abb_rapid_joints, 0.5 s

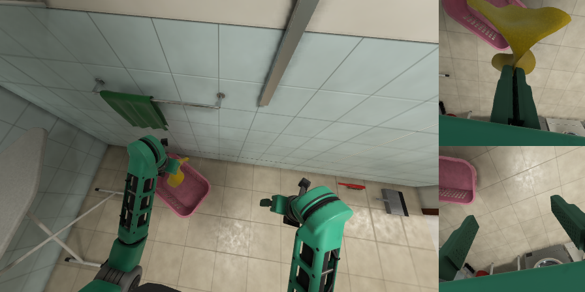R joints -9 -54 69 100 116 152 125, 300 -189 1097, 0 0 -100, 0 -100 0, 104. L joints 2 -18 13 120 112 157 110, 331 251 1029, 0 0 -100, 0 -100 0, 3. Torso joints 476. Base. Camera 254 15 1673, 35 10 -93, 27 -96 0
T_ROB_R: MoveAbsJ [-8.9,-54.4,68.7,100.1,116.2,152.3,125.1], vmax, fine, tool0;
T_ROB_R: g_MoveTo 104.0;
T_ROB_L: MoveAbsJ [2.4,-17.7,13.3,120.3,112.0,156.8,109.9], vmax, fine, tool0;
T_ROB_L: g_MoveTo 2.8;
Set_torso [476.1];
Set_base [0.0,0.0,0.0];

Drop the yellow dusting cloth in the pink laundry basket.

T_ROB_R: MoveAbsJ [-8.8,-54.7,69.0,99.9,116.7,151.8,125.5], vmax, fine, tool0;
T_ROB_L: MoveAbsJ [2.4,-18.5,14.6,119.7,112.5,156.3,110.2], vmax, fine, tool0;
T_ROB_L: g_MoveTo 0.0;
Set_torso [420.8];
Set_base [-0.1,-0.1,0.0];
